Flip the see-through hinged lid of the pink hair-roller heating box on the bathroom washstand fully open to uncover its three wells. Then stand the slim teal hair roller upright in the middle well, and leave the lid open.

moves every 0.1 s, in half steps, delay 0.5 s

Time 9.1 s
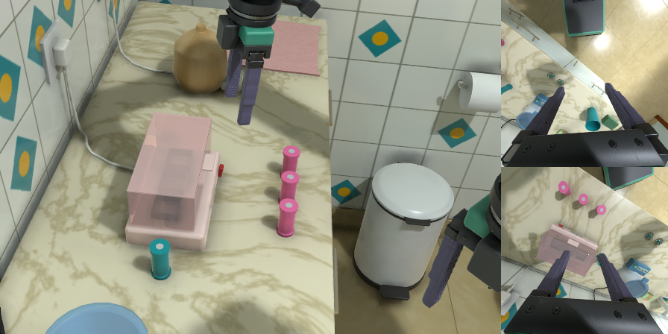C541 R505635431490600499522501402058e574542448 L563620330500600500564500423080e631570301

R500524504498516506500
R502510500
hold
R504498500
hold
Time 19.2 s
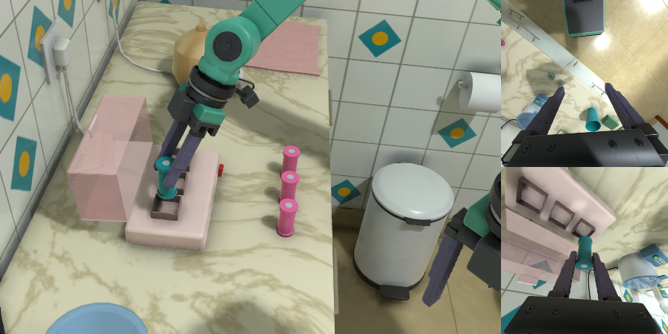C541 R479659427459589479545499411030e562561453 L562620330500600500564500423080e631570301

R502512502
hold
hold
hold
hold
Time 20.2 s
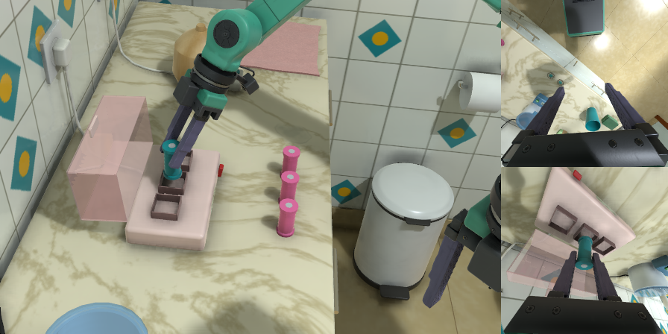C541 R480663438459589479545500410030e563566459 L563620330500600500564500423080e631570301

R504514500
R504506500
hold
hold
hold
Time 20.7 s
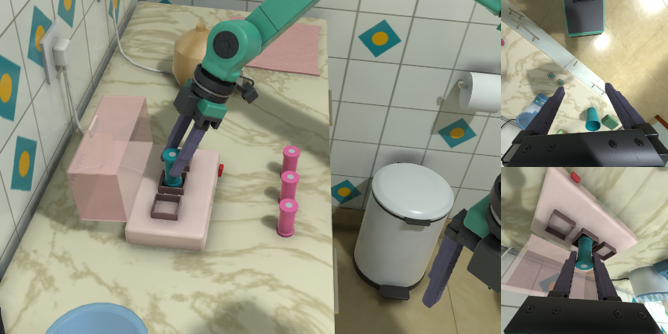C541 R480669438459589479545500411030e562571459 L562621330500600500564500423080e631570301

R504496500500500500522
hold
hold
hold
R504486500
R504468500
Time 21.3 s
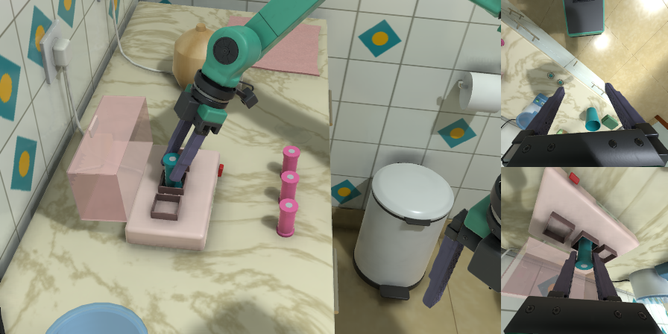C541 R480670437459589479545500411032e562571459 L562621330500600500564500423080e631570301

R506444498
R510424500
R518410499
R528404497
R532414497
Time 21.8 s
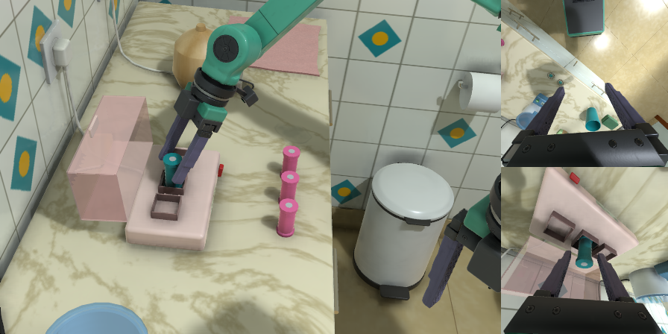C541 R480667438459589479545500410052e563569459 L562621330500600500564500423080e631570301

R534434499
R526460499
R512482499
hold
hold
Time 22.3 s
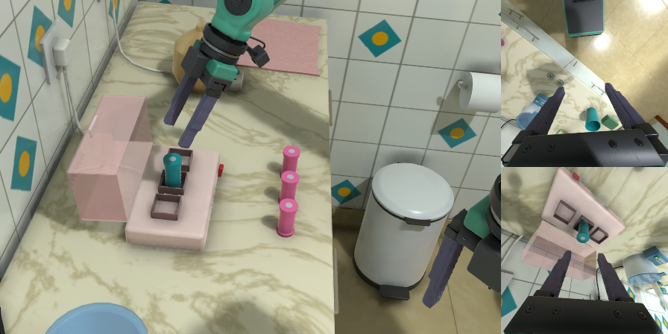C541 R485645437459589479544500410052e571552457 L563620330501600500564500423080e631570301

hold
hold
hold
hold
hold
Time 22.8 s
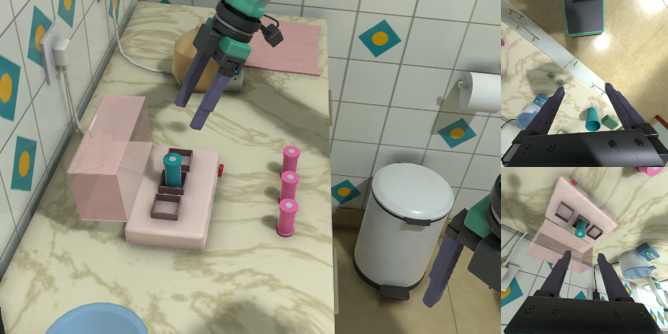C541 R487640437459589479545500410052e574548457 L562621330500600500564500423080e631570301

hold
hold
hold
hold
hold
hold
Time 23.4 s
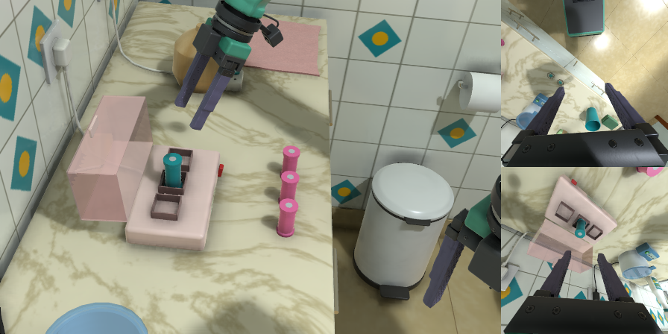C541 R487640437459589479545500411052e574548457 L563620330500600500564500423080e631570301

hold
hold
hold
hold
hold
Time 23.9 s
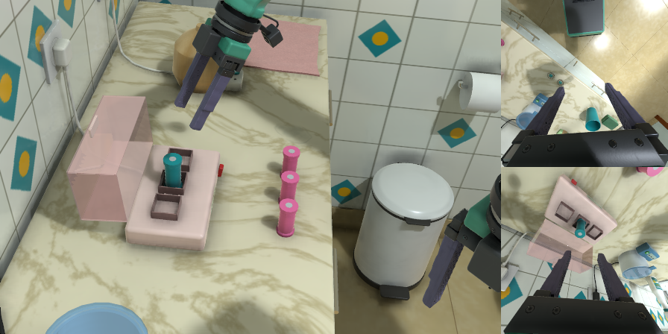C541 R487640437459589479545500411052e574548457 L563620330500600500564500423080e631570301

hold
hold
hold
hold
hold
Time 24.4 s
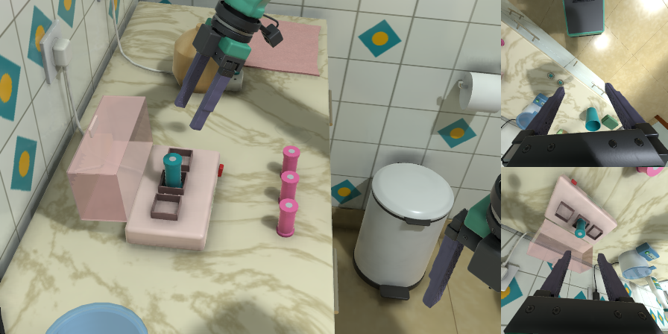C541 R487640437459589479545500411052e574548457 L563620330500600500564500423080e631570301

done
